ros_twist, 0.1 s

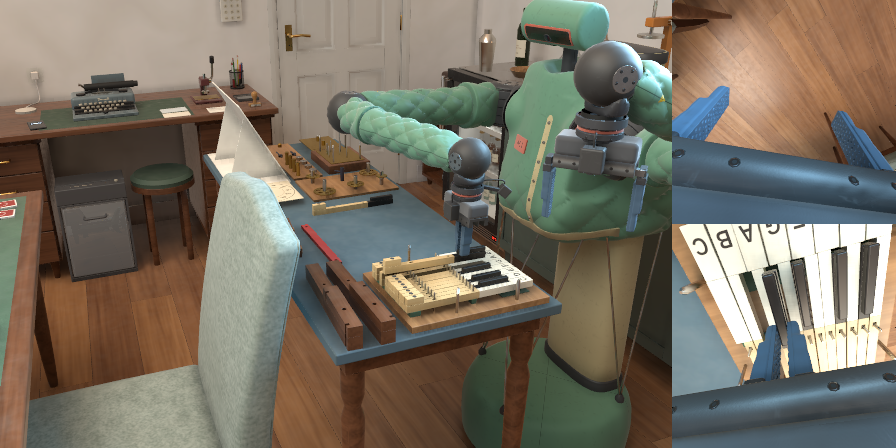R 541 315 910, 2 0 -100, 0 100 0, 9. L 597 752 1165, 0 0 -100, -64 77 0, 110. Camera 1269 1499 1557, -31 -86 -39, -94 35 -2

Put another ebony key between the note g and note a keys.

right_twist: {linear: {x: 0.006, y: 0.001, z: -0.020}, angular: {x: 0.00, y: 0.00, z: 0.00}}
right_gripper: {position: 0.000}
left_twist: {linear: {x: -0.001, y: 0.001, z: 0.000}, angular: {x: 0.00, y: 0.00, z: 0.00}}
left_gripper: {position: 0.110}
